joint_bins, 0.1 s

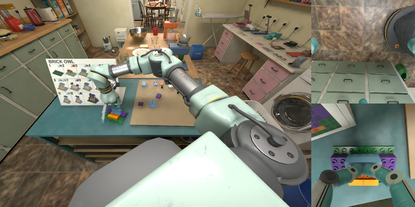R joints 90 13 -103 77 -115 92 27, 551 -34 924, 1 0 -100, -98 -18 -1, 67, tips 0 -8 147, 6 4 147, -95 55 130. L joints 105 80 -85 117 -128 134 -101, 357 429 1095, 0 0 -100, 0 -100 0, 142, tips 0 82 147, 71 -41 147, -71 -41 147. Torso joints 402. Base. Head -32 50. Camera 87 -39 1432, 54 -34 -77, -53 -85 0

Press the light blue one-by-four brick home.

129 128 128 128 129 129 128 127 128 128 128 128 128 128 128 128 128 128 128 128 128 128 128 128 255 128 128 128 128 128 128 128 128 128 128 128 128 128 128 128
